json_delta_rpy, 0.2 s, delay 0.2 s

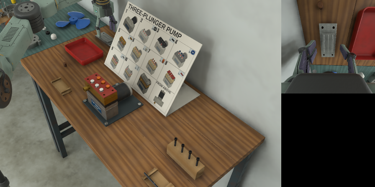R 815 346 61, 0 0 -100, -100 -10 0, 72. Base. Camera 246 -791 826, 41 60 -69, 82 -57 -1

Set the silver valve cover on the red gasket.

{"arm": {"position": {"x": -0.1, "y": 0.0, "z": -10.6}}}
